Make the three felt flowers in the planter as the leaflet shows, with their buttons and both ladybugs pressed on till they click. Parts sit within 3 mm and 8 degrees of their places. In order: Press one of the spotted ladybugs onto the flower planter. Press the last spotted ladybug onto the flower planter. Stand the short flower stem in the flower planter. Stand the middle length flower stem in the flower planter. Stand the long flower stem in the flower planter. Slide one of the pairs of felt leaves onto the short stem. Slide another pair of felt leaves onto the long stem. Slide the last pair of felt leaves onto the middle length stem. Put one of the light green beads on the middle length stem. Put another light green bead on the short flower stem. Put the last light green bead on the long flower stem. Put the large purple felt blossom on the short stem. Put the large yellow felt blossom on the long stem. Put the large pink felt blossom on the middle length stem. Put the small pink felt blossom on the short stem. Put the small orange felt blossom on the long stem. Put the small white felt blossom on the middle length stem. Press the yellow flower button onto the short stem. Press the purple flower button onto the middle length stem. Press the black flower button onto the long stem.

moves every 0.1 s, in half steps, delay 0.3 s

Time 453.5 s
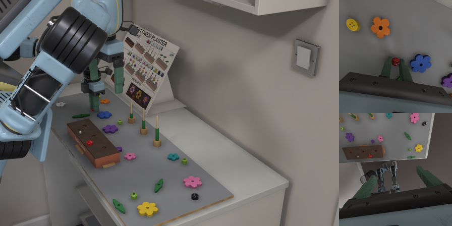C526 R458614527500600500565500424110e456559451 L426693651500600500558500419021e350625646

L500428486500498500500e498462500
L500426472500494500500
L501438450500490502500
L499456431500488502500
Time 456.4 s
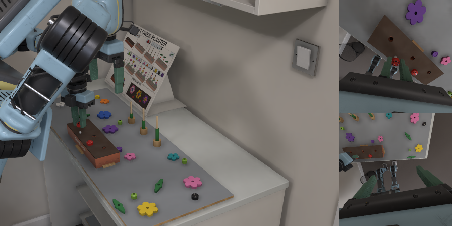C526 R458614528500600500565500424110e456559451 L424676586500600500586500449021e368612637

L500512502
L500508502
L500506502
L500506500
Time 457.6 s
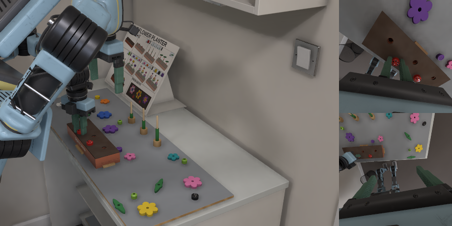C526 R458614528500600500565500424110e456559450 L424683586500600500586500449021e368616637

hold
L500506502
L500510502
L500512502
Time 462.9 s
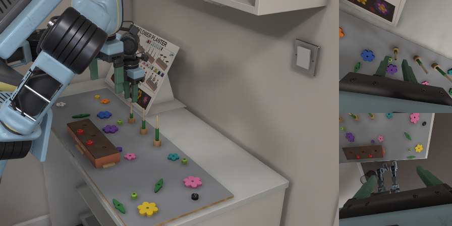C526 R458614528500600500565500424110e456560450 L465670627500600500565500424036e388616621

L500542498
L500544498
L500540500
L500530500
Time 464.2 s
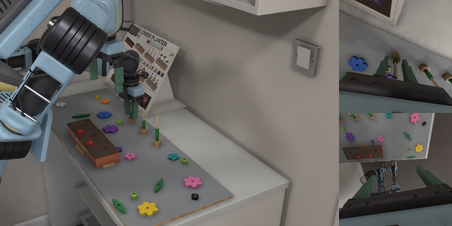C526 R458614528500600500565500424110e456560450 L465687626500600500565500424030e388625621

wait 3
L500496500
L500490500
L500482500
L500478500
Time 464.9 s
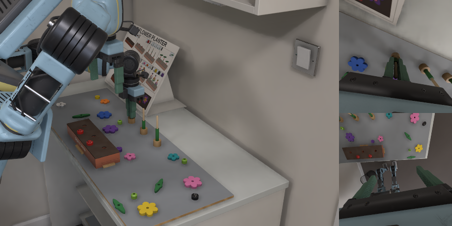C526 R458614528500600500565500424110e456560451 L465687626500600500565500424011e388625621

L502476500
L502474500
L500472500
L500468500
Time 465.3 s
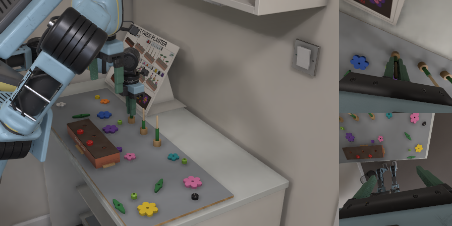C526 R458614528500600500565500424110e456560451 L465683626500600500565500424011e388623621

L499450492
L495434477e492458503
L486444456
L481466435
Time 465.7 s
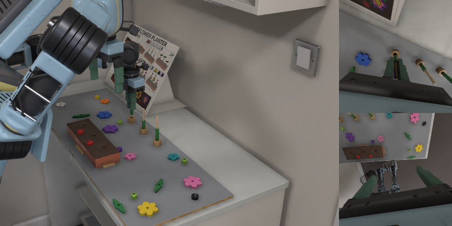C526 R458614528500600500565500424110e456560450 L465677626500600500565500424011e388620621

L479484420
L477496416
L477500416
L479500418e503488496
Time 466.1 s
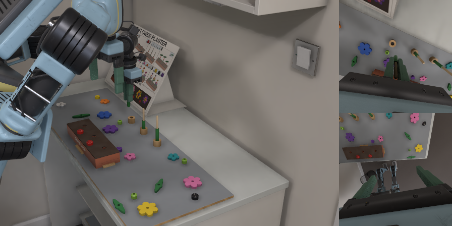C526 R458614528500600500565500424110e456560450 L463666617500600500565500424011e386613623

L479498418
L477498416
L477500416
L479498416500500500500
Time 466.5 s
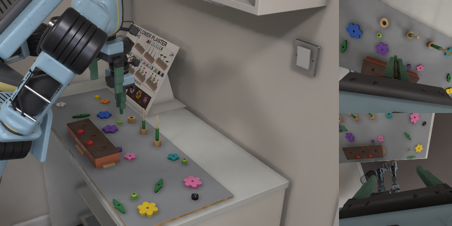C526 R458614528500600500565500424110e456560451 L458665599500600500565500424011e385611624

L480498414e517488476
L479500416
L479508420
L480520427
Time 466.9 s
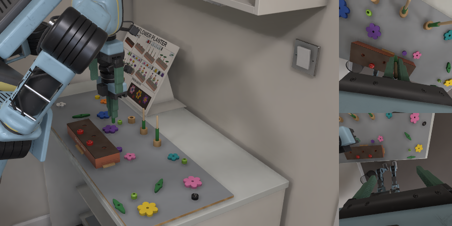C526 R458614528500600500565500424110e456559451 L453665581500600500565500424011e387610621

L488526454
L497528481
L499518496
hold
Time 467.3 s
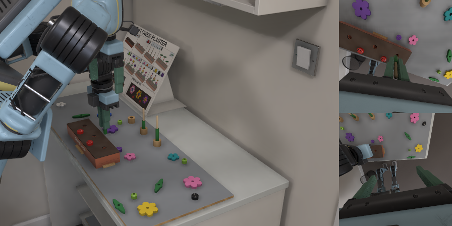C526 R458614528500600500565500424110e456559451 L448667563500600500565500424011e391609615

hold
hold
L502502502
L502506502
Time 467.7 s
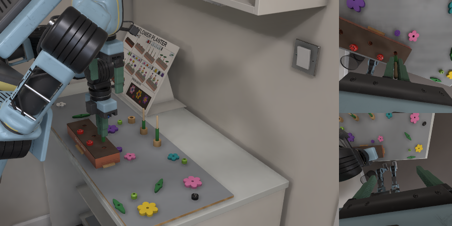C526 R458614528500600500565500424110e456559451 L448671561500600500565500424011e392611614

L502512502
L502516502
L502518502
L502518502e500502500
L500514502
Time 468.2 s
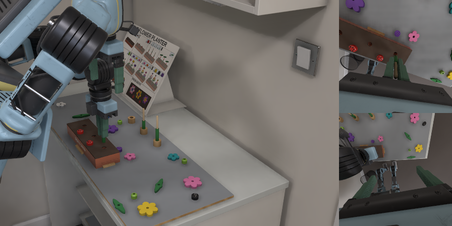C526 R458614528500600500565500424110e456559451 L448672561500600500565500424011e392612614

L500508502
hold
hold
hold
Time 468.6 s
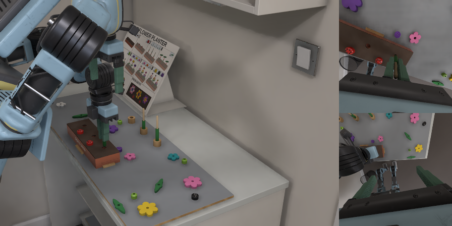C526 R458614528500600500565500424110e456559451 L448675562500600500565500424011e392613614

L498500498
L499502496
hold
L500502498
L500502500
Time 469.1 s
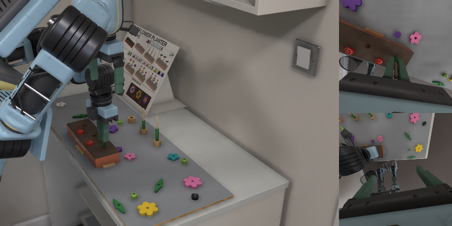C526 R458614528500600500565500424110e456559450 L448676562500600500565500424011e392613615

L498504500
L498506498
L500506498
L502506498
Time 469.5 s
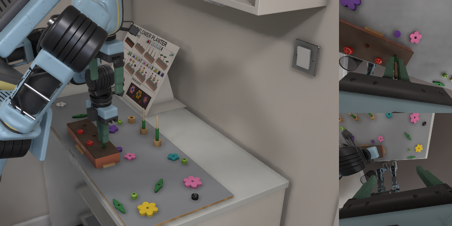C526 R458614528500600500565500424110e456559450 L448677561500600500565500424011e393613614

L502504500
L500504500
L500502500
hold
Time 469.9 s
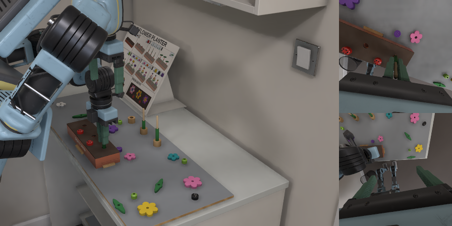C526 R458614528500600500565500424110e456559450 L448678561500600500565500424011e393614614

hold
L500504502
L500508502
L500510502
L500510500
L500510500
L500510500
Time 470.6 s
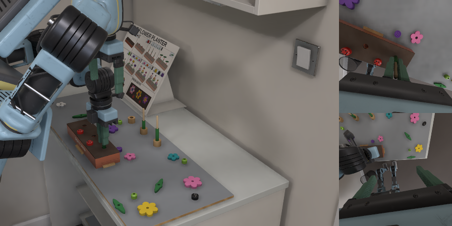C526 R458614528500600500565500424110e456559450 L448679561500600500565500424011e393615614

L500508500
L500508500
L500506500
L500504500
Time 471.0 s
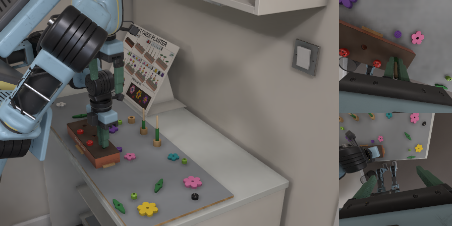C526 R458614528500600500565500424110e456559450 L448681561500600500565500424011e393616614

L500502500
hold
hold
L500500500500500500529
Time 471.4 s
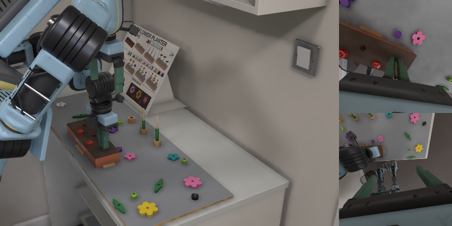C526 R458614528500600500565500424110e456559450 L448682561500600500565500424011e393617614

hold
hold
hold
hold
hold
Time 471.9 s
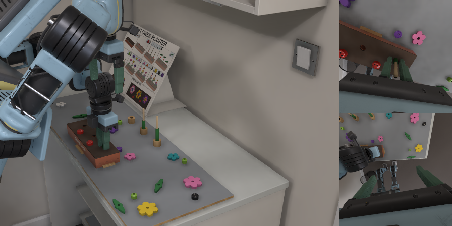C526 R458614528500600500565500424110e456559450 L448682561500600500565500424028e393617614

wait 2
L500490500
L500478498
L500458500
L500442500
Re500502500 L500426502e494456499
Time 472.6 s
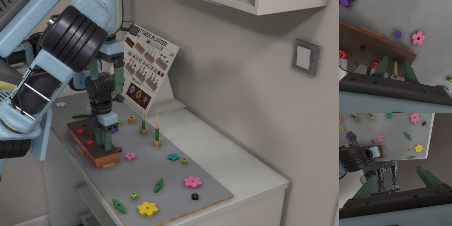C526 R458614528500600500565500424110e456559450 L448682561500600500565500424040e393616614

L495418507
L484432530500504500500
L472458555500508500500
L464484574500508500500
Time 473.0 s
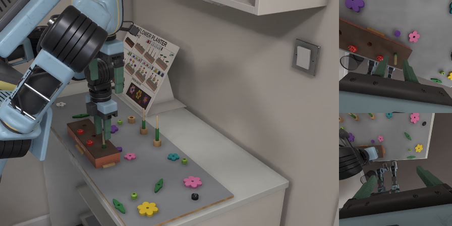C526 R458614528500600500565500424110e456559451 L448670561500600500565500424040e392610614

L460500583500508500500e443500559
L460506583500510502500
L461504581500510502500
L461504579500510500500
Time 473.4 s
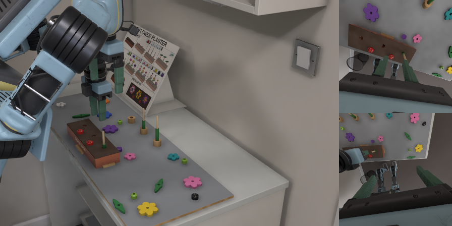C526 R458614528500600500565500424110e456559450 L443659572501600500562500422040e384605623

L461506579500510500500e437506544
L461506579502508500500
L461504579502508500500
L461506579500508502500
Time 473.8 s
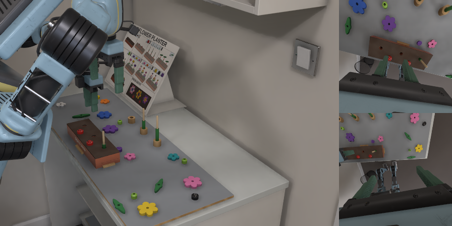C526 R458614528500600500565500424110e456560450 L434661590500600500556499417040e371607635

L463504580500510502500e438508528
L463506580500510500500
L463506580500510500500
L459508577502508500500
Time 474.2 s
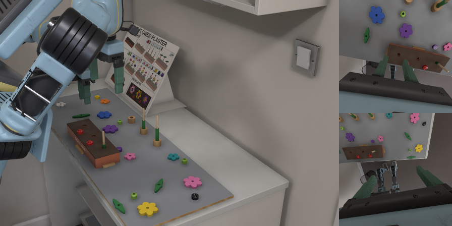C526 R458614528500600500565500424110e456560450 L425662607500600500551500414040e357609643

L459506579502508500500e442506514
L461506579500510500500
L465506578500510500500
L468508572500508500500
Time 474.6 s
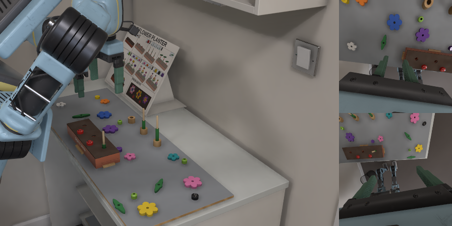C526 R458614528500600500565500424110e456560450 L417663624500600500544500410040e343612647

L471506561500506500500
L478504543502504502500
L486502526502502500500
L494500511500502500500
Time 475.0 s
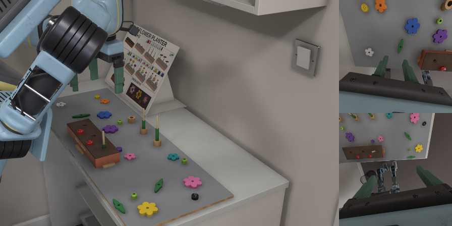C526 R458614528500600500565500424110e456559450 L409664641501600500538499407040e332614649

hold
hold
hold
hold
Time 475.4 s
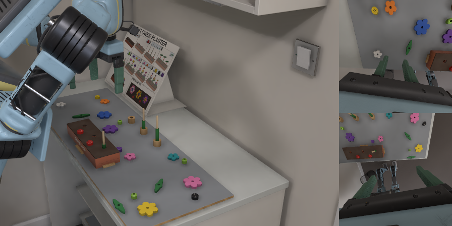C526 R458614528500600500565500424110e456559450 L405665648500600500535500407040e328615650

R505498497
R507494493502502500500
R512492489504506499500
R514490484504506499500e491504477
R519488480506506499500 Le500492500
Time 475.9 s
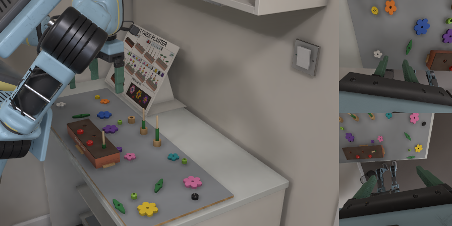C526 R458614527500600500565500424110e456559450 L405665648500600500535500406040e329615650

R521486479508508499500e490506468 L500500500
R524486473508510499500
R526484469508510499500e487512460
R527482467510510501500e486512456
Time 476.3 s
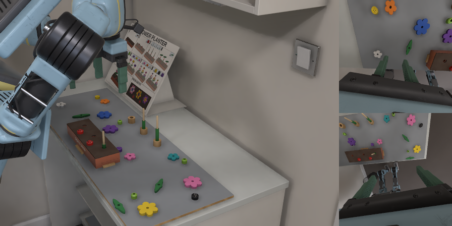C526 R462611524501600505561503421110e456561445 L406665648500600500535500406040e329615650

R527482463512510502500e486518454
R530484460514510502500e487524450
R530486458514510502500
R528488455514510502500e489532448
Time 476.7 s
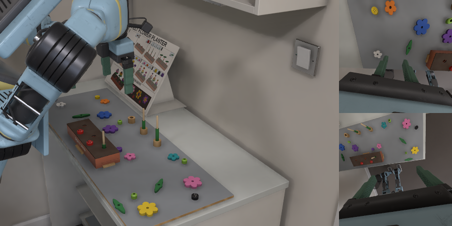C526 R467608517501599512555510417110e453563437 L406665648500600500535500406040e329614650

R527490453516510502500e487534448
R524492455518510504500e489540446
R524498455517508506500e495548451
R526502457519506507500e496554453
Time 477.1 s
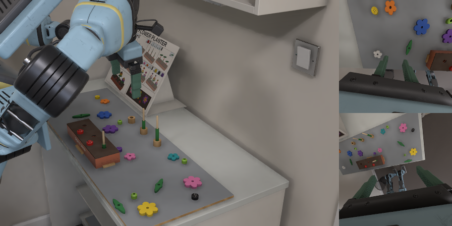C526 R474605507501597523548520415110e451570425 L406665648500600500535500406040e329614650

R524506461519504507500e500558458
R519510466519502507500e503560462
R518514472519500507500e508562469
R517516480519496509500e511566475
